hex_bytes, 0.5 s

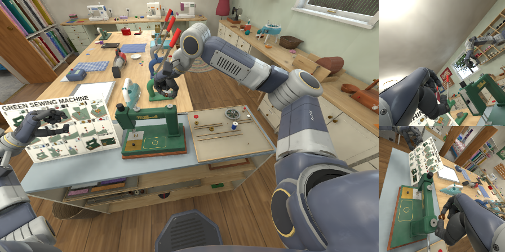R -90 318 425, 0 100 0, -89 1 46, 5, tips 18 32 106, 18 59 108, 6 43 68, -10 41 61, -21 40 55. L -451 352 322, 68 41 61, -29 91 -29, 12, tips 17 -28 106, 17 -66 108, 6 -43 74, -10 -40 66, -21 -39 59. Base. Head -11 50. Camera 625, 0 77 64, 100 0 0

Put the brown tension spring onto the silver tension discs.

A45C568A17FB8029A9FFF80F81C8038067D47EE80180D7E68038037ED7FB8017F47FA8067FB800800800E08800800800800800800800800800800800800800800800800800800800800
